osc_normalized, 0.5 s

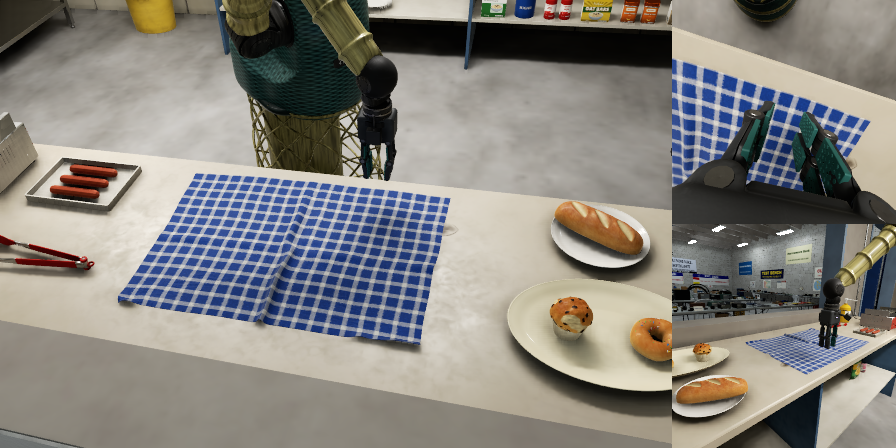R 719 -215 90, 0 -1 -100, 70 71 0, 36. Camera 1691 -840 940, -67 35 -66, 51 86 -6

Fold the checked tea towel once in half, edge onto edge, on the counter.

[0.458, 0.506, -0.045, 0.000, 0.000, 0.000, 0.37]
